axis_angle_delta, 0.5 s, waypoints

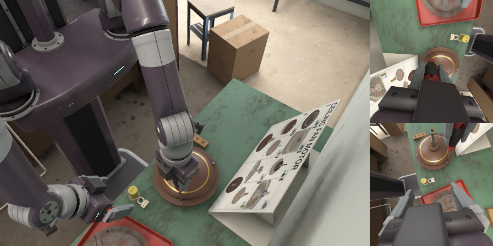R 373 -179 205, 4 58 -82, 100 -7 0, 94. L 467 -48 201, 1 -1 -100, -99 12 -1, 33. Base. Camera 679 -282 865, -38 47 -80, 78 63 0

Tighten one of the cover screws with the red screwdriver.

right position: 0.0 0.0 0.0; rotation: -0.98 -0.05 -0.18 0.1
left position: -0.4 0.3 -0.1; rotation: 0.01 0.01 -1.00 45.1; gripper: 2.3
base: 0.0 0.0 0.0
